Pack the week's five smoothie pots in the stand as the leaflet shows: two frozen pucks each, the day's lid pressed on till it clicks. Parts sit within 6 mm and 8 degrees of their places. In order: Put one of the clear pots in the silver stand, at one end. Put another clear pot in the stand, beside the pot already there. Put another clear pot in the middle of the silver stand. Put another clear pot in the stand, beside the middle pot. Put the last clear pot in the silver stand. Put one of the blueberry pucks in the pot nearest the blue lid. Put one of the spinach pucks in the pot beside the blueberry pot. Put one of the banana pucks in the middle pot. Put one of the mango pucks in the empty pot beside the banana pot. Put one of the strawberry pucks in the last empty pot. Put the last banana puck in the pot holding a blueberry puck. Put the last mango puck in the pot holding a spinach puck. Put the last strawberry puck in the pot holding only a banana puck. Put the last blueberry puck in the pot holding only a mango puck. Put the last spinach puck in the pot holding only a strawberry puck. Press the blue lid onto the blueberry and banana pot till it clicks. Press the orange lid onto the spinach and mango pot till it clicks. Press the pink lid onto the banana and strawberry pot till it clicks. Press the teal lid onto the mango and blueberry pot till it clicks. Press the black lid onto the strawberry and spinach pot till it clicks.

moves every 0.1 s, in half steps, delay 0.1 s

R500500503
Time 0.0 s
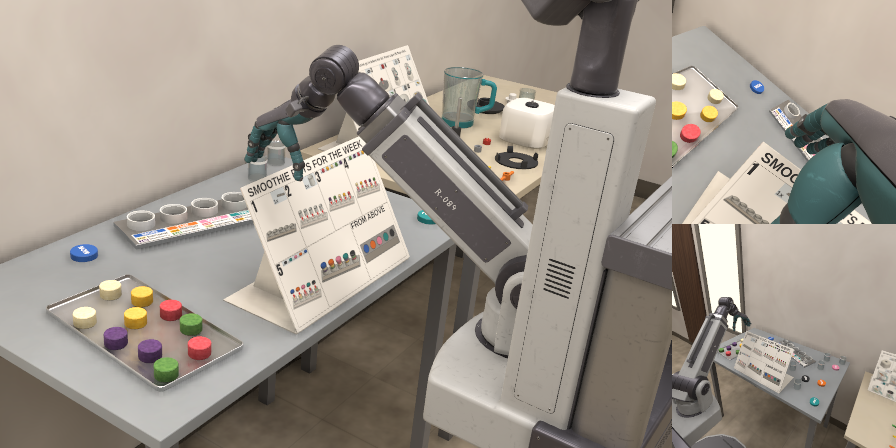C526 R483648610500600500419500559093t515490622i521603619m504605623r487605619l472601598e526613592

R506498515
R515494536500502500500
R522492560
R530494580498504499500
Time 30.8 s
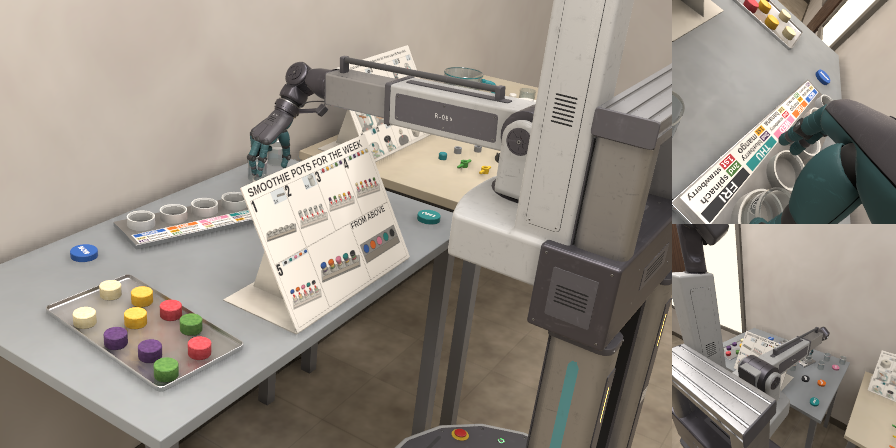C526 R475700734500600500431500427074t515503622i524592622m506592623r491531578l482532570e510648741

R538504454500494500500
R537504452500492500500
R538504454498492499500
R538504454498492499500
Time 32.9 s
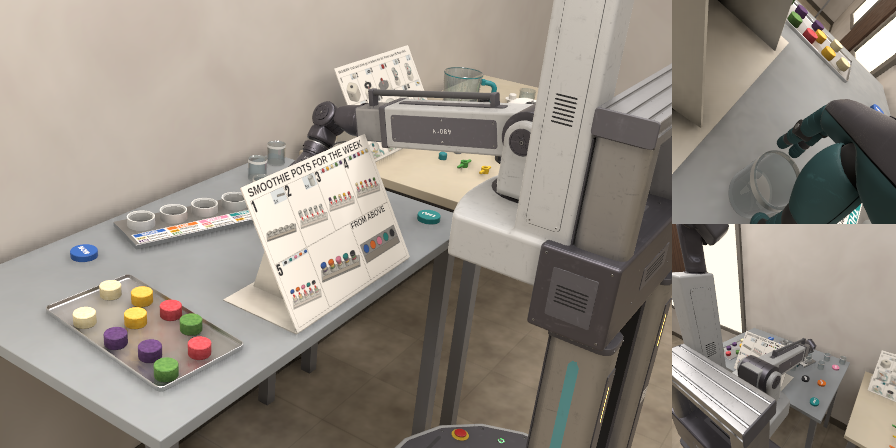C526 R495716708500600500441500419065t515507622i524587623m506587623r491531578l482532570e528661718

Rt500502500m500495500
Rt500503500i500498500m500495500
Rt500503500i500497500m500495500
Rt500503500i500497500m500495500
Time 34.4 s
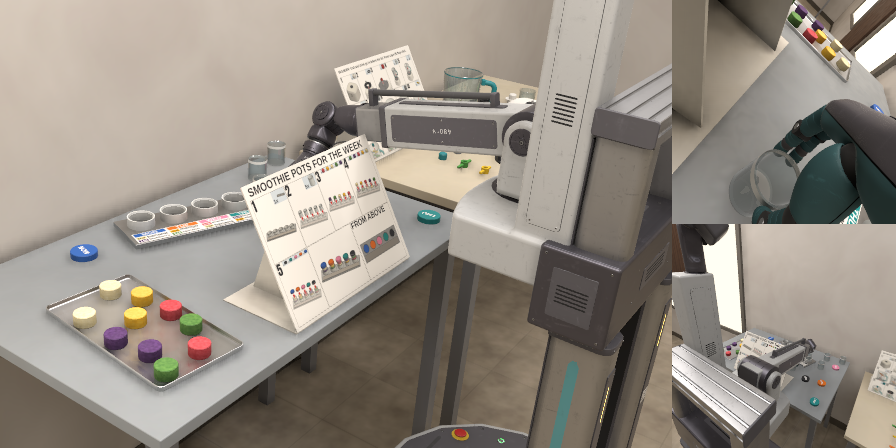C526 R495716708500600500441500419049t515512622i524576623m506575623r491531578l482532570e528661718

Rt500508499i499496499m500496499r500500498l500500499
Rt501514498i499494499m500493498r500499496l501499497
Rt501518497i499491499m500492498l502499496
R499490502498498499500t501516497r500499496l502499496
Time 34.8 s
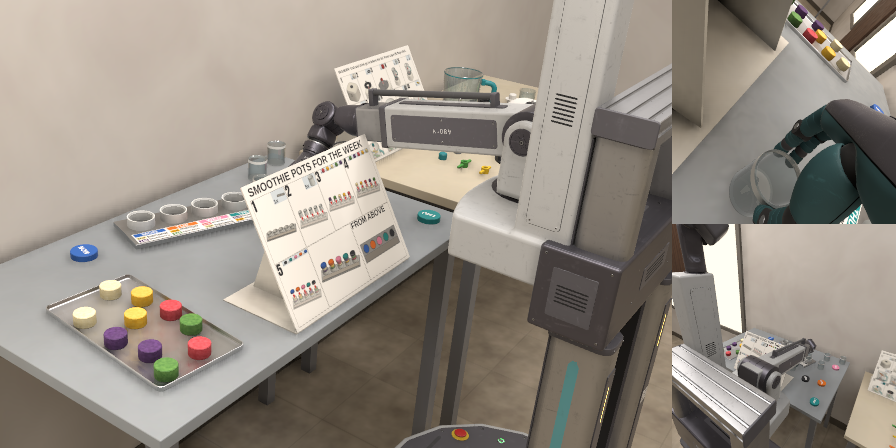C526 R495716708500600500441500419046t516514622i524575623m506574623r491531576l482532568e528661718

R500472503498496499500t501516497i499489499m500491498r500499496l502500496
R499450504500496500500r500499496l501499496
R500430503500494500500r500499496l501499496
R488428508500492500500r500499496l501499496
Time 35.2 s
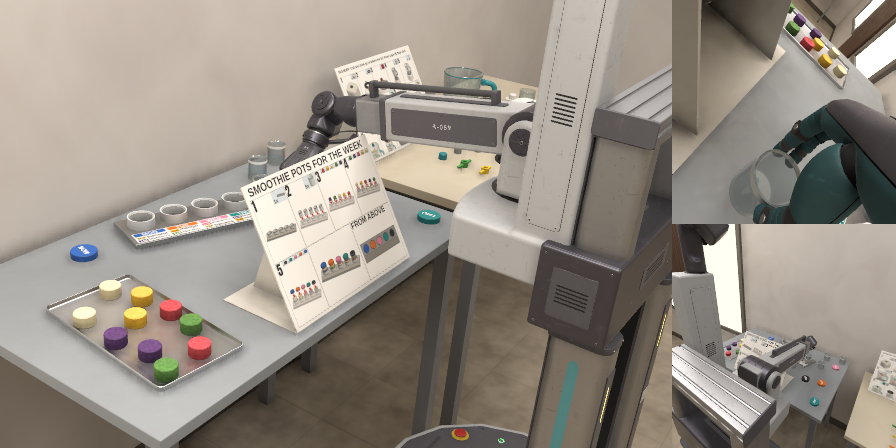C526 R494708708500600500443500418045t516514622i524575623m506574623r492530572l484531563e527656719

R467440522500488500500r500499496
R446462534498486499500r500499496l500500498
R434484539498486499500r500499496l500501498
R430498541500486500500
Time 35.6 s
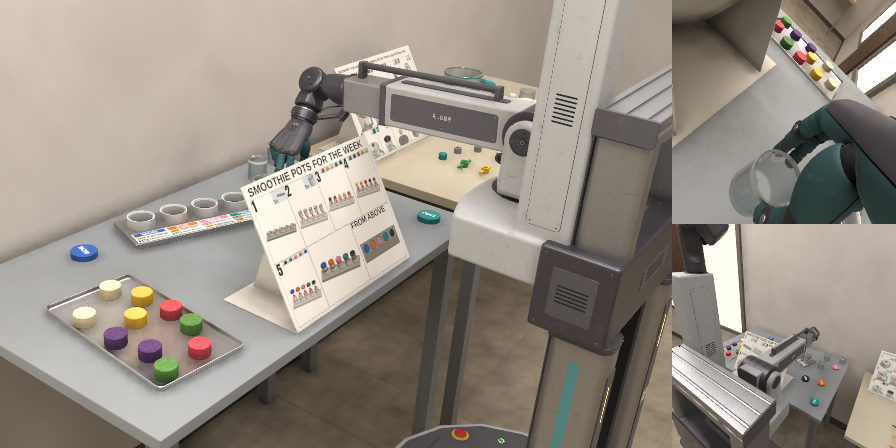C526 R486696713500600500451500413045t516514622i524575623m506574623r492528569l484530559e519645723

R430500541500484500500r500500496l500501499
R429500540500484500500
R427500538500486503500
R425500537500486503500
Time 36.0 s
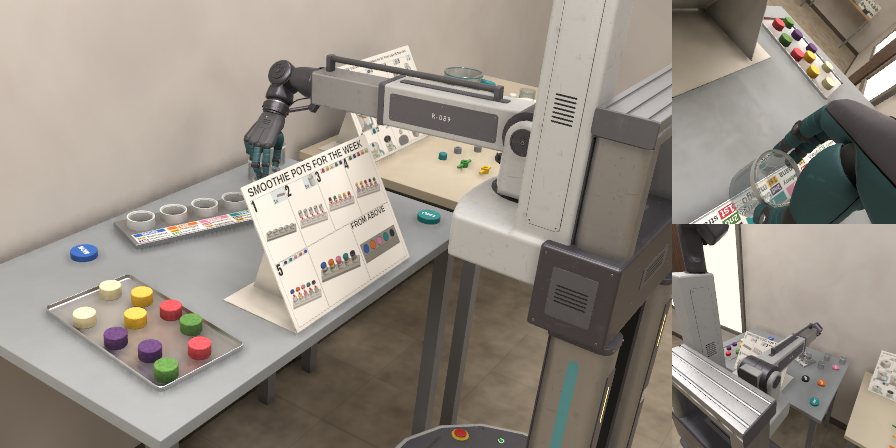C526 R471696721501600500461500408045t516514622i524575623m506574623r492528566l483531557e501645733

R428500534500484500500
R434510533500486500500
R441528531502490501500
R458538523
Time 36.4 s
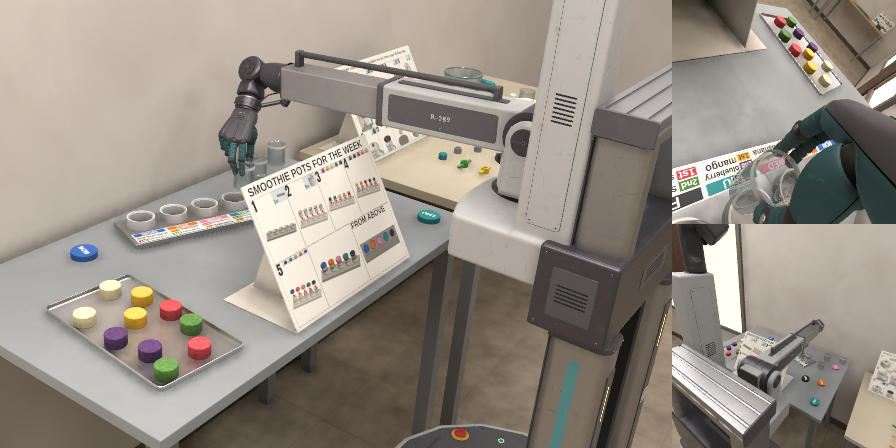C526 R456698728501600500471500404045t516514622i524575623m506574623r492528565l483531557e482646742

R477534512
R492524506499500502500
hold
hold
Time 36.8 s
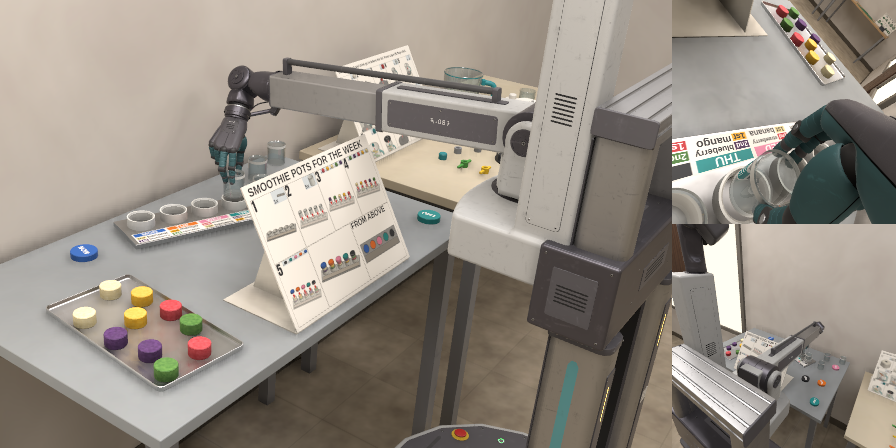C526 R451705731500600499473499404045t516514622i524575623m506574623r492528565l483531557e476652745

hold
hold
R500500503
R500504503
R500508503
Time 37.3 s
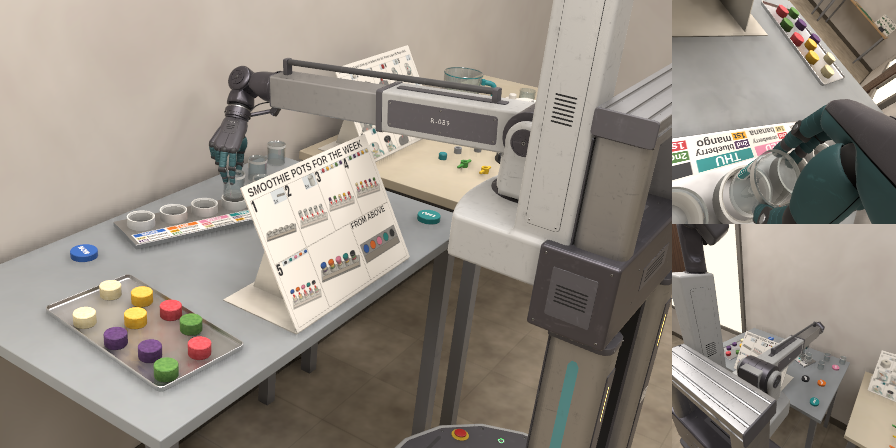C526 R451705731500600499473499404045t516514622i524575623m506574623r492528565l483531557e476653745

R500510503
R500510503503500500500
R502510504
R502512504500500500500
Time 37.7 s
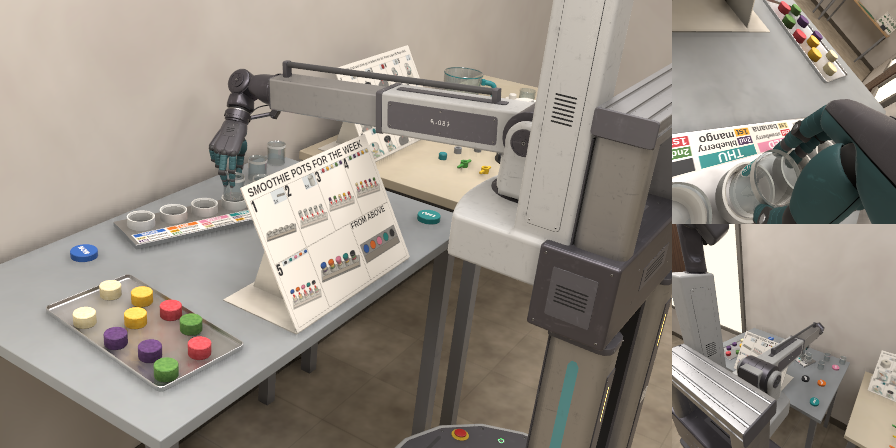C526 R451707731500600501473501404045t516514622i524575623m506574623r492528565l483531557e476654745

R502512501
R502510501
R502510501
R502510501
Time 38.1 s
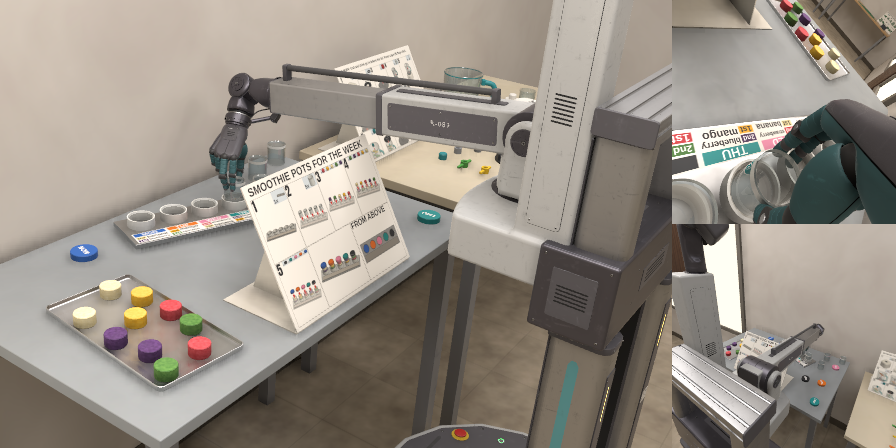C526 R451709731500600500473500404045t516514622i524575623m506574623r492528565l483531557e476656745

R502510501
R500508503
R500510503
R502512501
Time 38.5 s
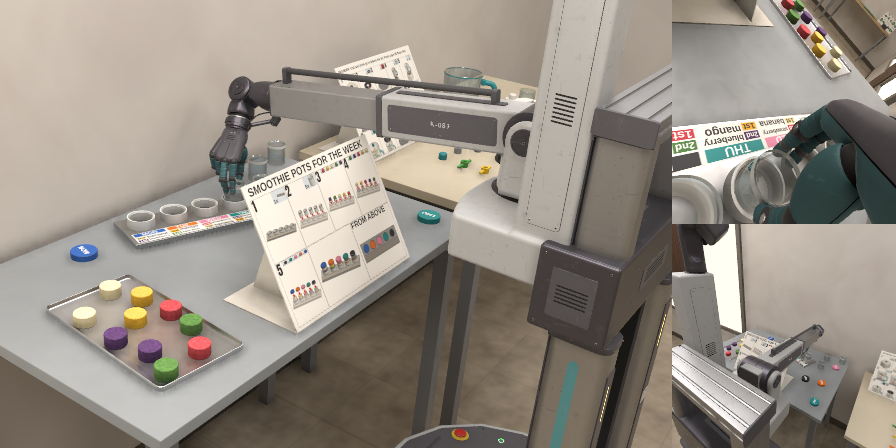C526 R451712731500600500473500404045t516514622i524575623m506574623r492528565l483531557e476658746

R502500501
hold
hold
Rt502516497i498489498r500501498l501500500
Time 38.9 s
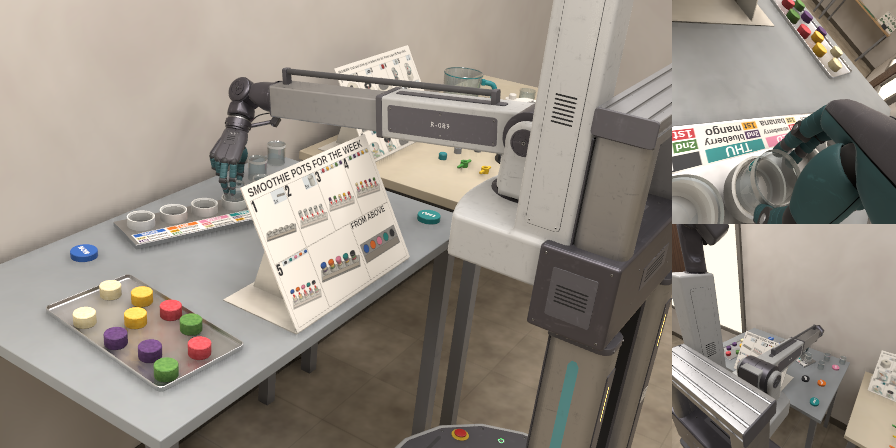C526 R451712731500600500473500404045t515514622i524575623m506574623r492529565l483531557e476659745

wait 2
Rt502515497i499490499m500492498r500500498
Rt501507499i499496500m500497499r500500499
Rt500499500i500500501m500501500r500500501
Ri500501500r500500501
Rt500499500
Rt500499500i500500499m500501500r500500499
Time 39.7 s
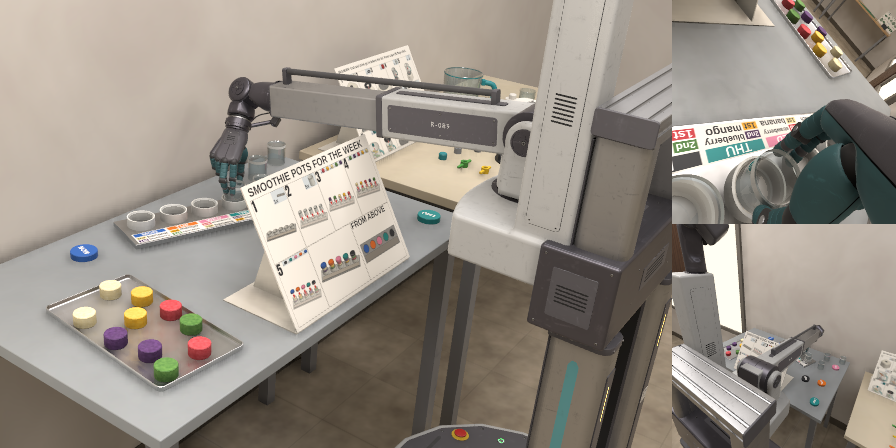C526 R451712731500600500473500404048t516513622i524576624m506575623r492529566l484531557e476659746

Rt500498500i500502500m500502500
Rt500494500i500507500m500507500r500500501l500500502
Rt499492500i500511500m500511500r499500505l499500506
Rt499492500i499510500m500512500r499502509l499501510
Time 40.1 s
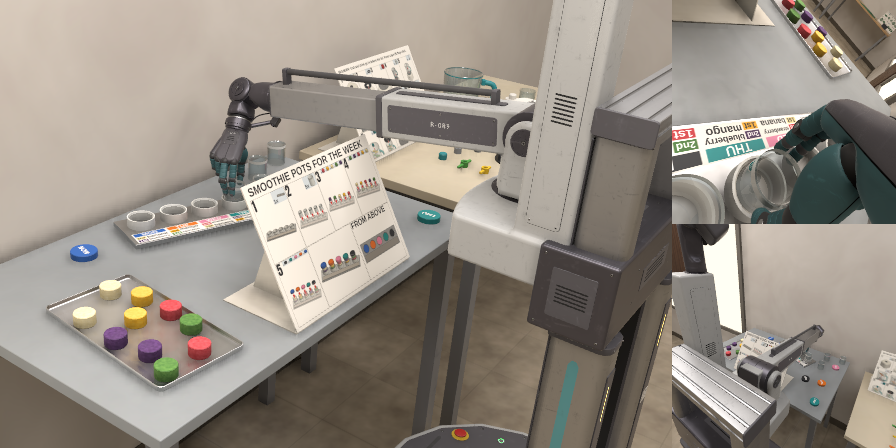C526 R451712731500600500473500404056t516509622i524581623m506580623r493529566l484531557e476659745

Rt499497500m500508500l499501507
Rt500501500r500502506l500500503
Rr500501503l500501502
Rr500501503l500501505
hold
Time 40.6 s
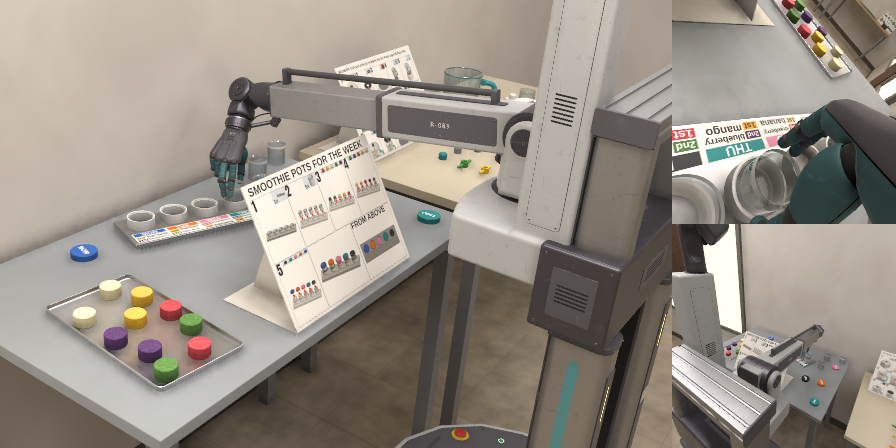C526 R451712731500600500473500404069t515505622i523589623m507589623r492531576l482531565e476659745

hold
R499480502t500499500i500502500m500501500l500500502
R500458503t500497499i500504499m500504499
R514440509
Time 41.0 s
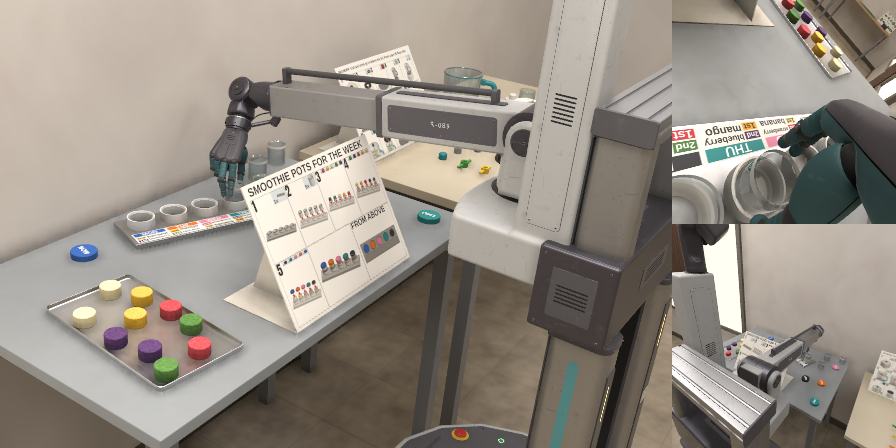C526 R451710731500600500473500404069t515505622i523589623m507590623r492532578l482532570e476658746

R528438520500502500500t500497500m500503500
R545458537500506500500
R557488550498508499500
R565502556498510499500
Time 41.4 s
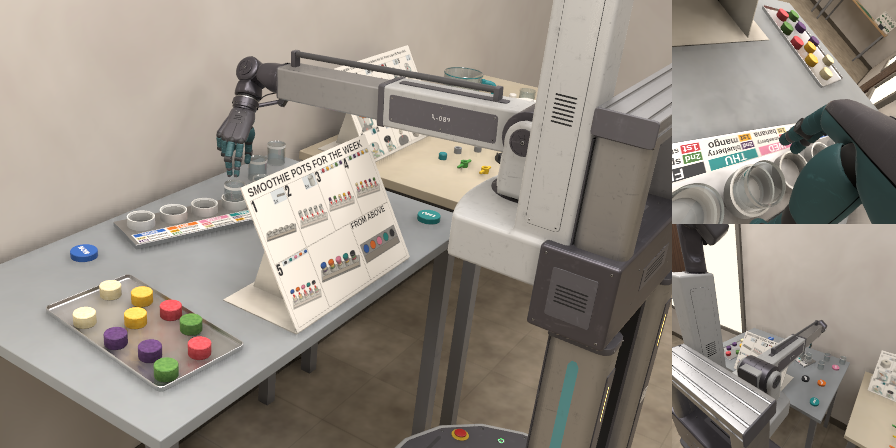C526 R457699735500600501471501404076t515502622i523593622m507594623r492532578l482532570e482647749

R567502560500510500500
R567500560500508500500
R567500560500508500500
R568500559501508498500
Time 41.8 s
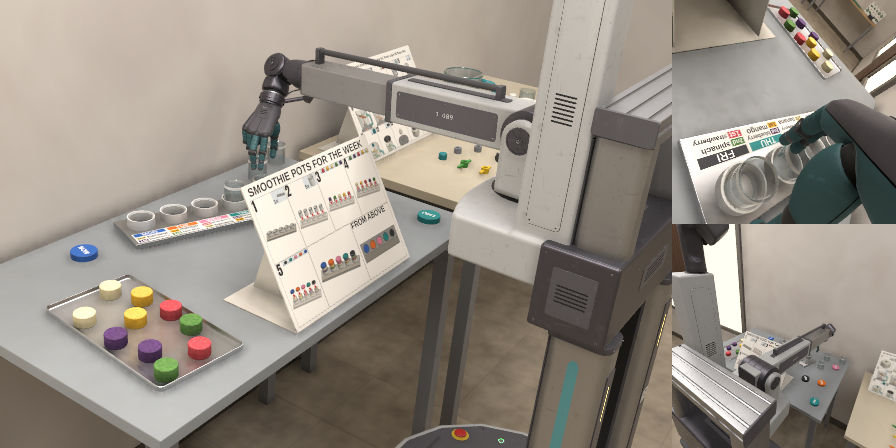C526 R471699748500600500464500407076t515502622i523593622m507594623r492532578l482532570e497648759

R569502557501508498500
R561514555500508500500
R550534549498508499500
R530558530
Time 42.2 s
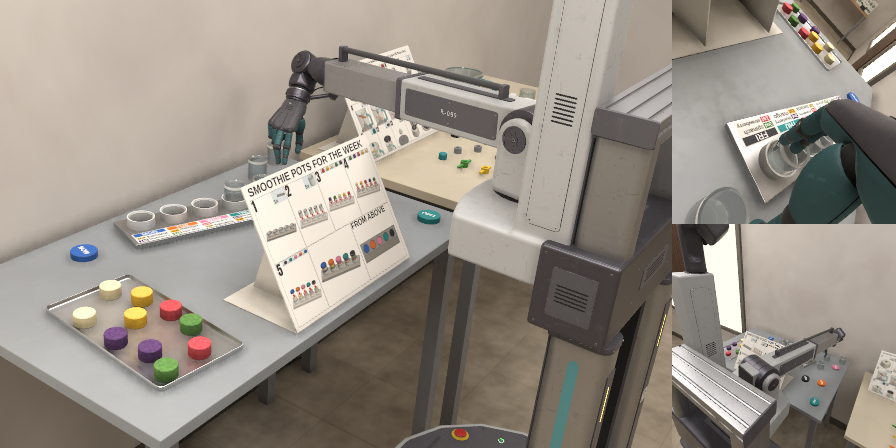C526 R486700760499600500458500409076t515502622i523593622m507594623r492532578l482532570e511649769

R511570512501500498500
R500560503
R497538500
R497518500
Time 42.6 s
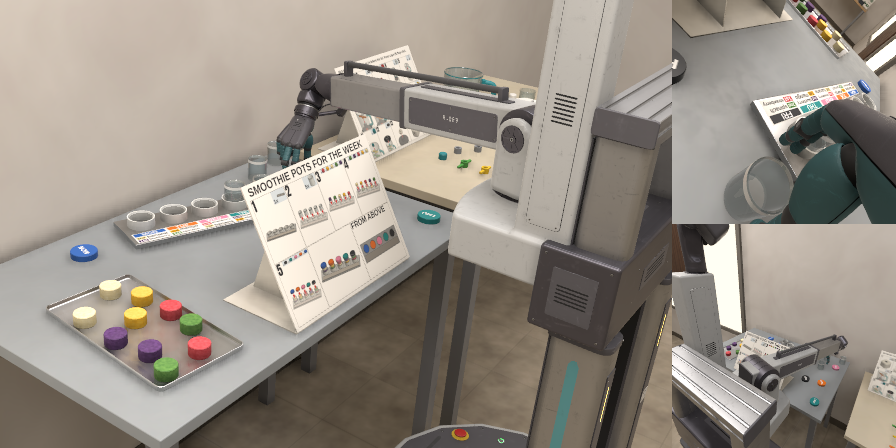C526 R490713764500600500457500410076t515502622i523593622m507594623r492532578l482532570e514660772

hold
R500500500
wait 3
Rt500504500i500497501m500497500
Rt500506500i500495501m500495500
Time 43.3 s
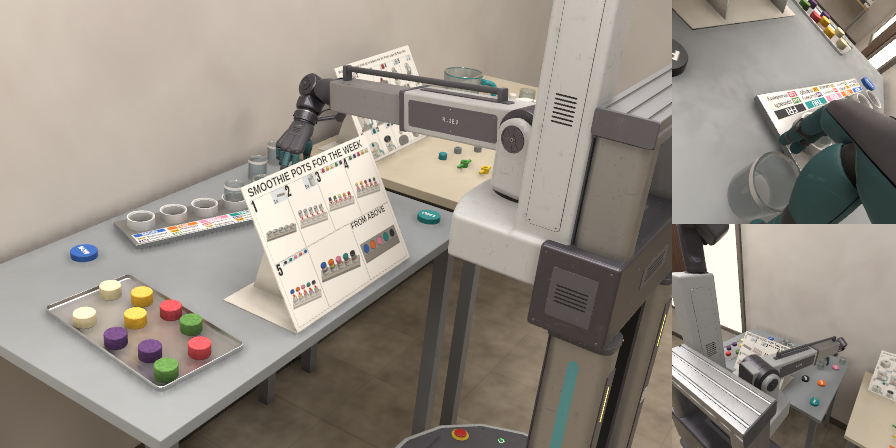C526 R489716764500600500457500410076t515502622i523593622m507594623r492532578l482532570e514662772

hold
Ri500496501m500495500
Rt500502500m500495500
Rm500495500
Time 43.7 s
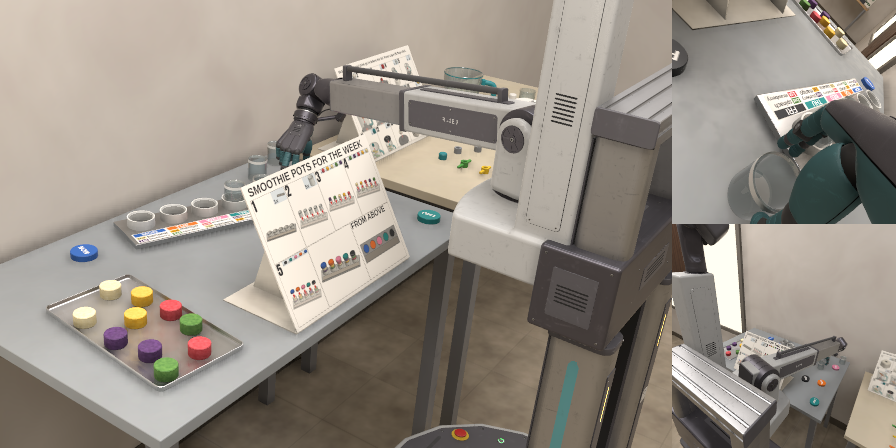C526 R489716764500600500457500410065t515508622i523587623m507588623r492532578l482532570e514662772

Rt500502500m500495500
Rt500503500m500495500
Rt500504500m500495500
Rt500504500i500504500m500495500
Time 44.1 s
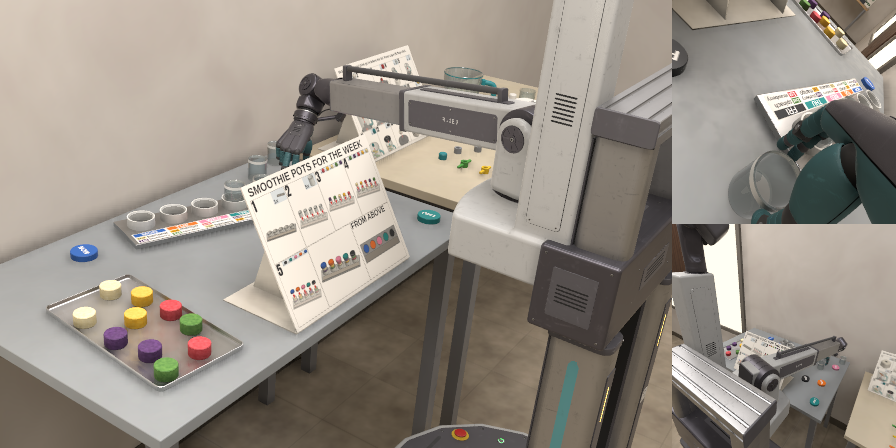C526 R489716764500600500457500410059t515510622i523586623m506582623r492532578l482532570e514662772

Rm500494500
Rt500503500m500494500
Rt500503500m500494500
Rt500499500m500499500
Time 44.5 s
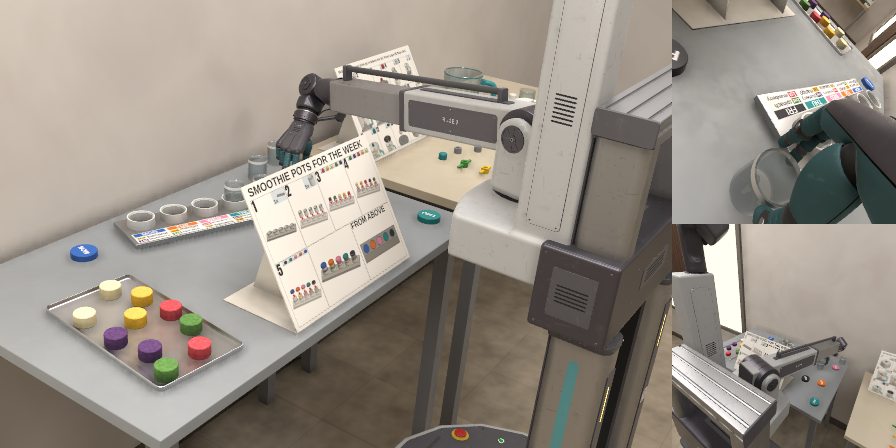C526 R489716764500600500457500410055t515513622i523590623m506576623r492532578l482532570e514662772

Rt500505499i500498500m500497499r500499498l500500499
Rt500512498i500495501m500494498r500499496l501499497
Rt501516497i500493501m500492498l502499496
Rt501513498r500499496l502499496
Rt500513498i500495500m499489497r500499496l502499496
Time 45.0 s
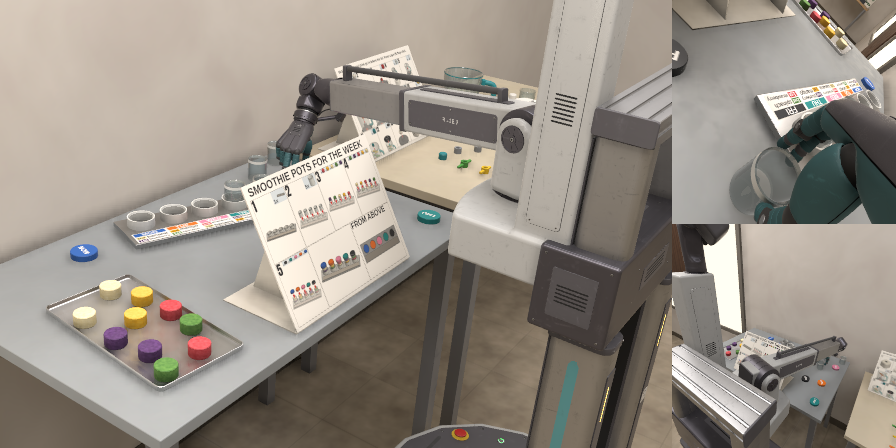C526 R489716764500600500457500410050t516516622i523586623m506576623r492531576l483531567e514662772

Rt500511498r500499496l501499496
Rr500499496l501499496
Rt499512498i500499500m500487497r500499496l501500497
Rt499513498i500498500r500499496l501500497
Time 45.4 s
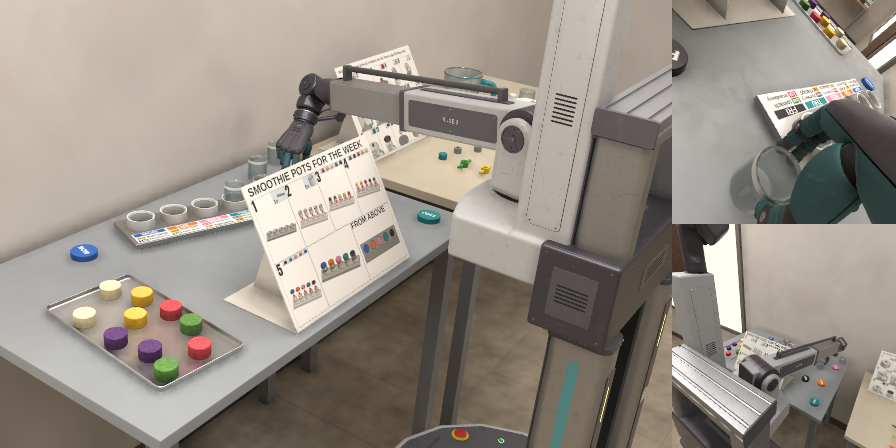C526 R489716764500600500457500410046t516517622i523581623m505576623r492529571l484530562e514662772

Rr500499496l500500498
hold
Rt499514497r500499496l500501499
hold
R502488501
R502470501m500486496r500500497l500501499
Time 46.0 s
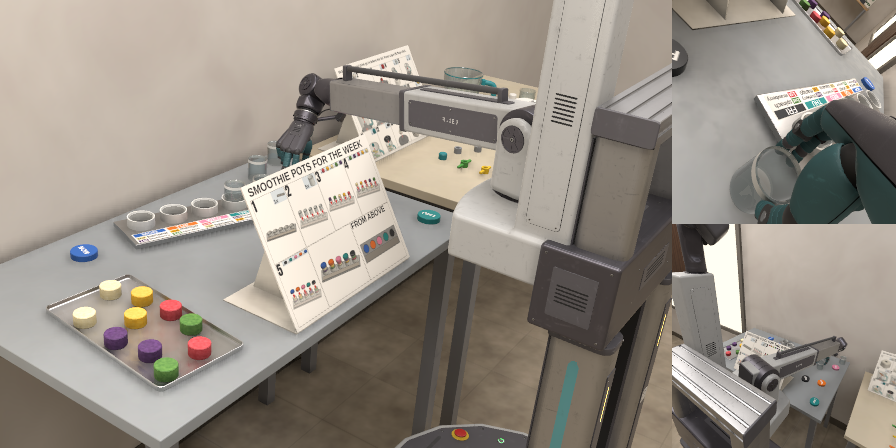C526 R489715764500600500457500410045t516517622i523580623m506576624r492528566l483531558e514662772

R500446503
R500422503
R498412499
R491416492
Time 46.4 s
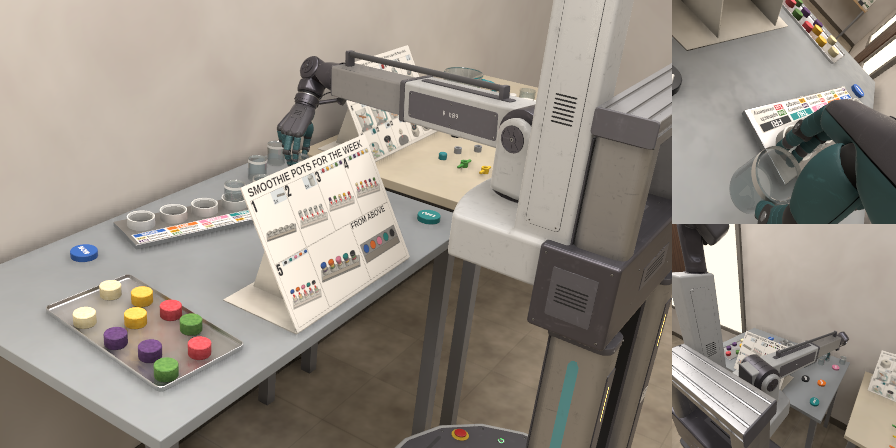C526 R490702764500600500457500410045t516517622i523580623m506576623r492528564l483531557e514652772

R472436480
R450466464500496500500
R436488452500492500500
R432498447500492500500
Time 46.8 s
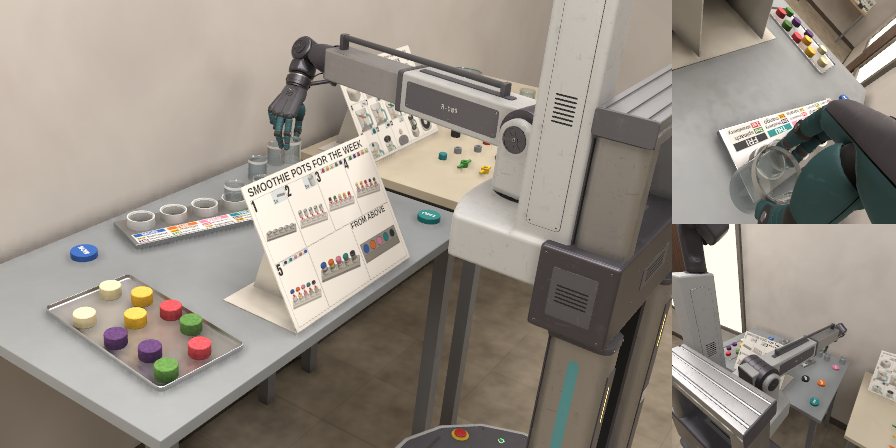C526 R482691758500600501459501409045t516517622i523580623m506576623r492528564l483531557e509640768

R434500445499494502500
R435498447499496502500
R434498448500494500500
R431498446500494500500
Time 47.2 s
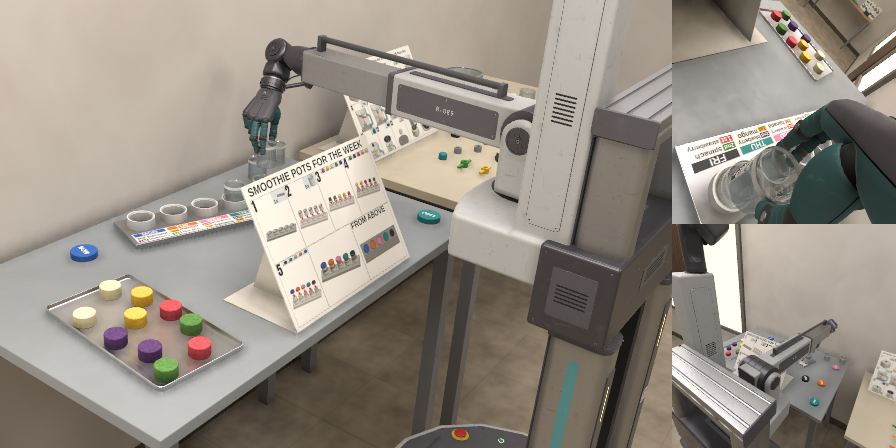C526 R467690746500600501463501407045t516517622i523580623m506575623r492528564l483531557e495640758

R432500447499494502500t498513497m501486496r499501498
R435500449499494502500
R437500451499494502500
R435500449499494502500
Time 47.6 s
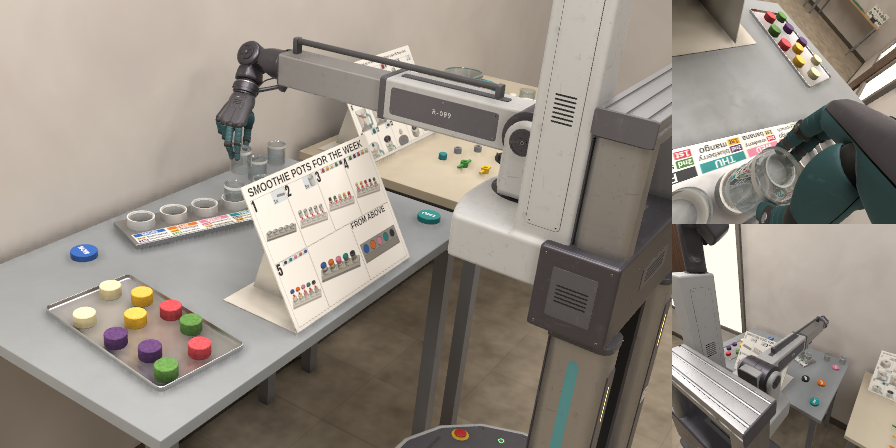C526 R453690734500600500468501405046t514517622i523579623m507575623r492529564l483531556e480640749

R435502447500494500500
R435504444500494500500
R446522453499494502500
R465550474t501514498m499487496
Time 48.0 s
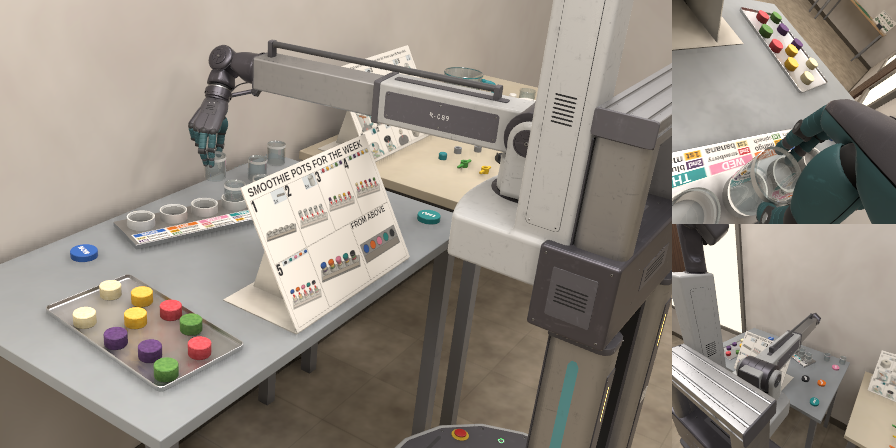C526 R439691722501600501472501404046t514517622i523579623m507575623r492529564l483531556e466640739

R482560490
R494546498
R500526500
hold
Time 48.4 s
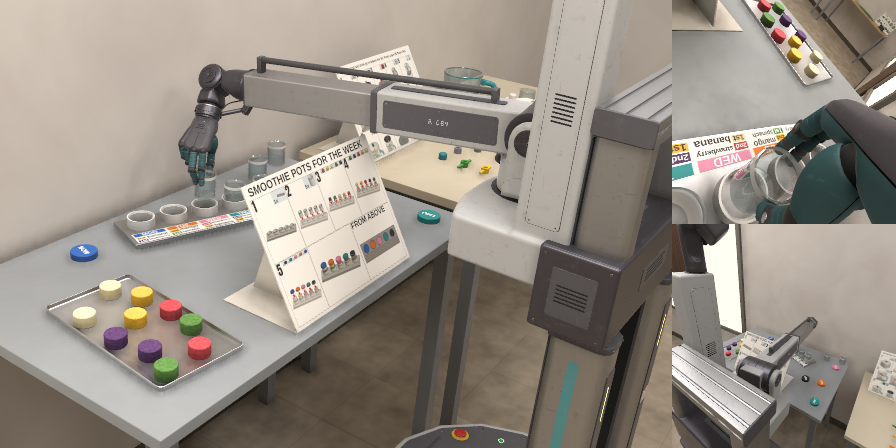C526 R435702720500600500473500404046t515517622i523579623m507575623r492529564l483531556e461650736

R503502503
hold
hold
R499502502
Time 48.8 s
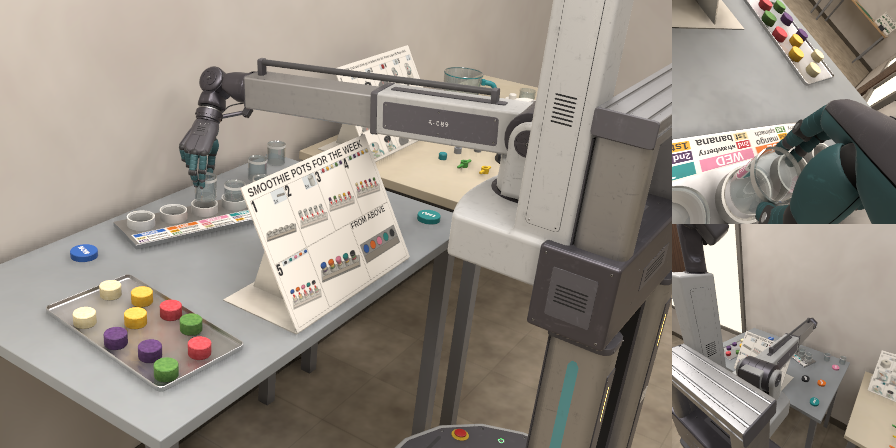C526 R435703720500600500473500404046t515517622i523579623m507575623r492529564l483531556e461651736

R497506500
R496510502
R496512502
R497510500
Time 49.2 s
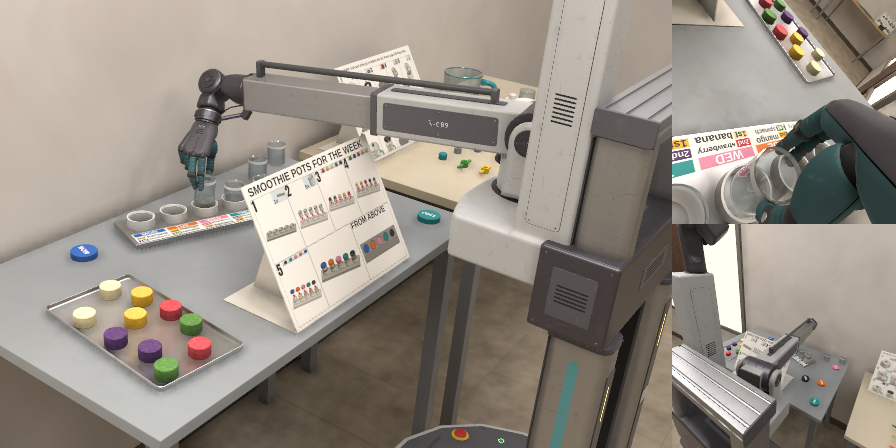C526 R434705720500600500473500404046t515517622i523579623m507575623r492529564l483531556e461652736

R500510500
R500510500t502514497
R500510500
R500510500
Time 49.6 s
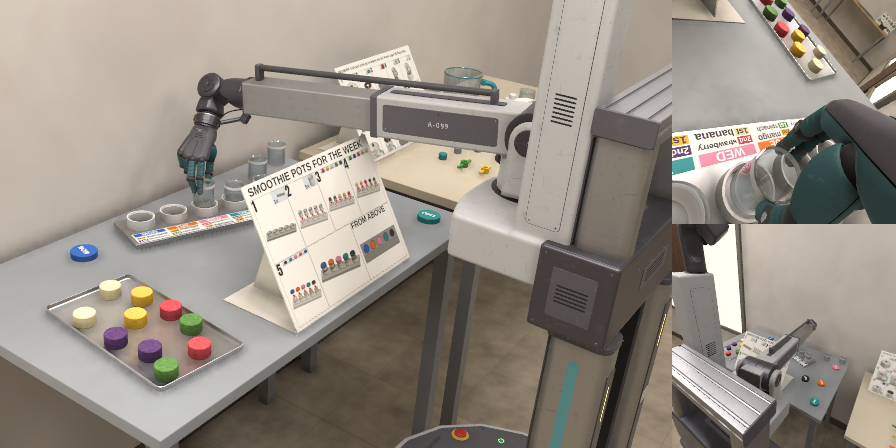C526 R434707719500600500473500404046t515517622i523579623m507575623r492529564l483531556e460655736

R502510501
R502512501
R502498501
Rt499514498
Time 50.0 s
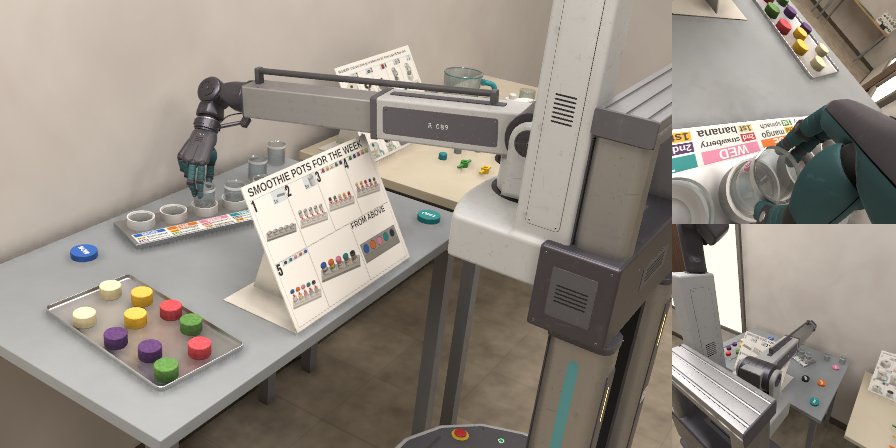C526 R434710719500600500473500404046t517516622i523579623m507575623r492529564l483531556e460657736

hold
hold
hold
hold
hold
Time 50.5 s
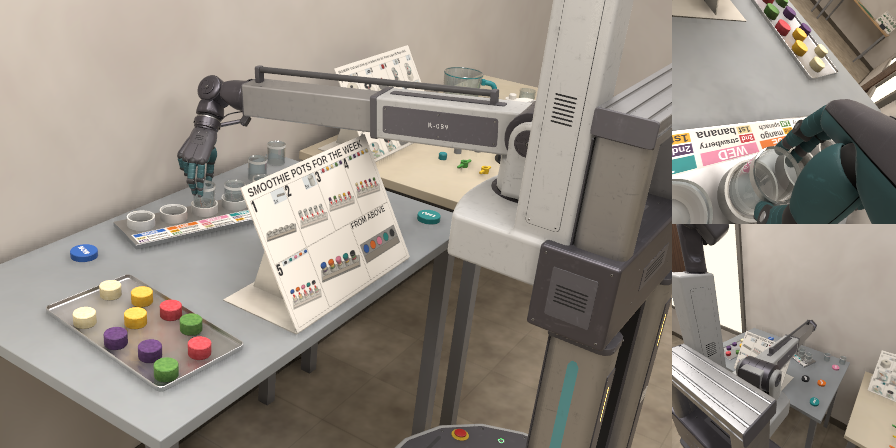C526 R434708719500600500473500404046t516516622i523579623m507575623r492529564l483531556e460656736

R502502504
R503506505500502500500
R502508504
R502508501
R502510501
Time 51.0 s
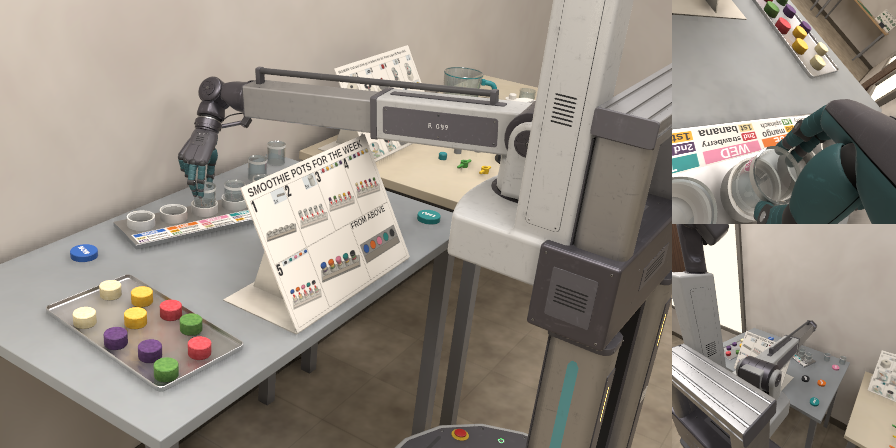C526 R434710720500600500472500404046t516516622i523579623m507575623r492529564l483531556e460657736

R500510503
R500508503
R500506503
R502504501
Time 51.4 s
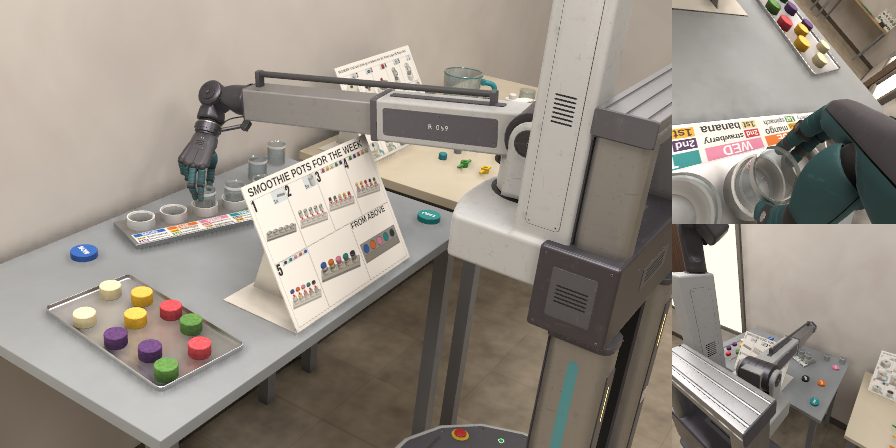C526 R434712720500600500472500404046t516516622i523579623m507575623r492529564l483531556e460659736

hold
R500500503
hold
R502500501
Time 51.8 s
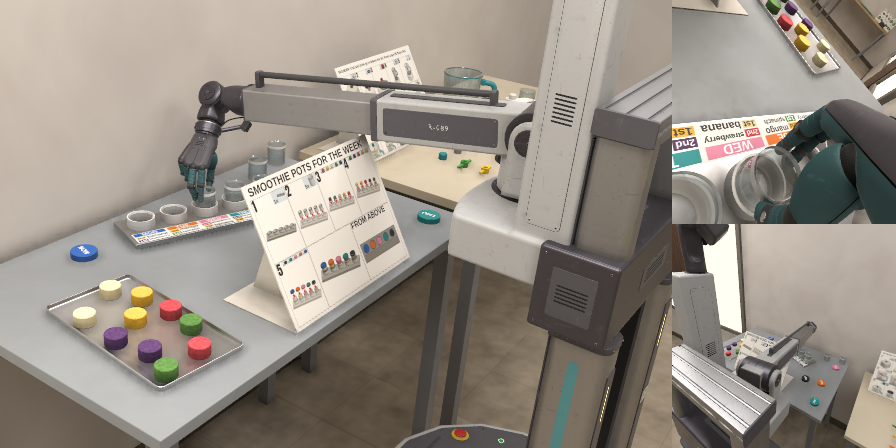C526 R434712720500600500472500404046t516516622i523579623m507575623r492529564l483531556e460659736

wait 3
Rt499514497
Rt499507499m500494499r500500499
Rt501500500m500501500r500500501l500500501
Rt500499500i500501500r499500500l499500500
Rr500500499l500500499
Rt500499500i500502500m500501500r500500499l501500500
Rt500498500i500503500m500502500r500500501l501500501
Rt500494500i500507500m500506500r500500502l500500502
Rt500492500i500511499m500512500r500500505l500499505
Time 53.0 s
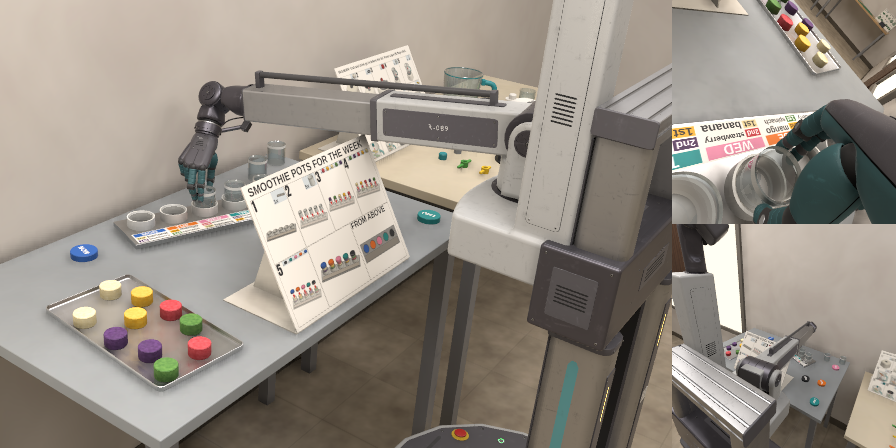C526 R434712720500600500472500404051t515513622i523582623m507578623r492528564l483531556e461659736

Rr500502509l500500509
Rl500500506
Rr500501504l500501508
Ri500499500r499501505l500501506
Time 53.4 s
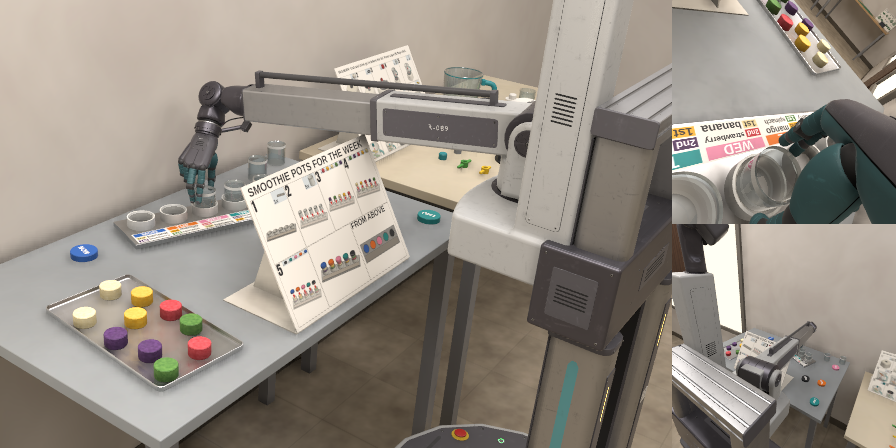C526 R434712720500600500472500404069t515506622i523592622m507589623r492530573l482531564e461659736

Rr499501503l500501502
Ri500498501r500501503l500501502
Rr500501501l500501502
hold
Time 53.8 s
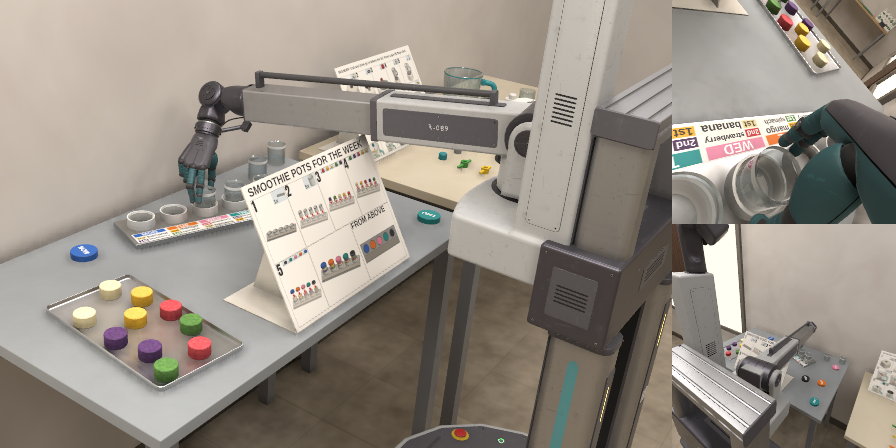C526 R434712720500600500472500404069t515506622i523590623m507589623r491531577l482532568e461659736

Rt500499500
R500486503t500496500i500503500m500504500l500500501
R500466503
R504446511
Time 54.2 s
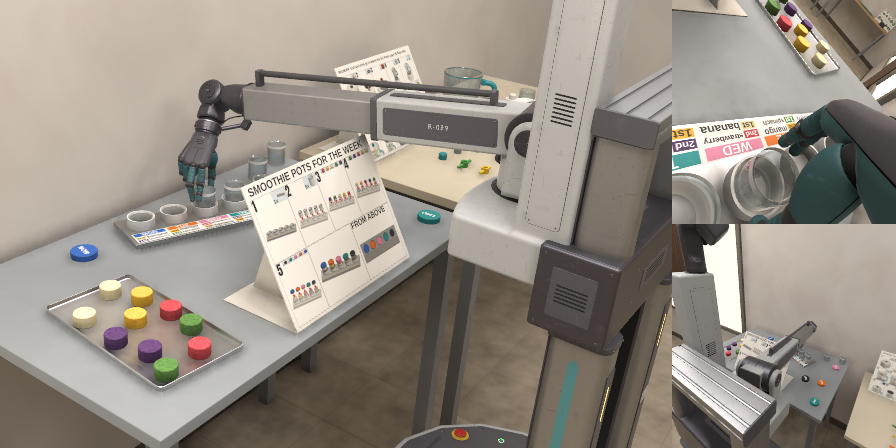C526 R434710720500600500472500404072t515504622i523591623m507591623r491532578l482532570e461658736

R511436522
R519448537500510500500
R523474548500524500500
R527494558500532500500
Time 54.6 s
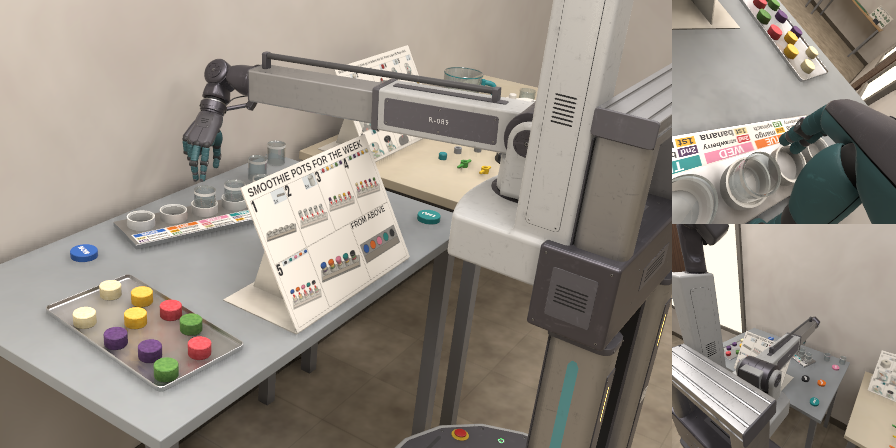C526 R437699726500600500467500406076t515502622i523592622m507593623r491532578l482532570e463648740

R526500568500532500500
R527500577500532500500
R532500581500534500500
R535500580500534500500
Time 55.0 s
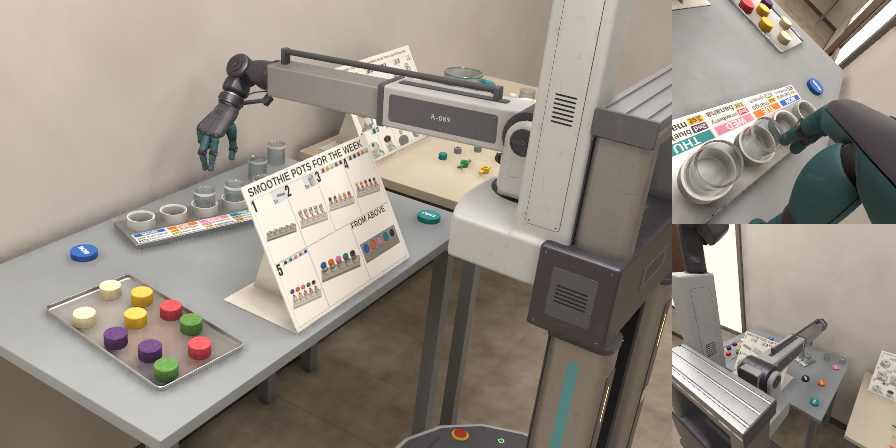C526 R443699740500600500445500417076t515502622i523592622m507593623r491532578l482532570e474647750

R532498581500532500500
R530498579500532500500
R530500577502534501500
R529502575502534501500
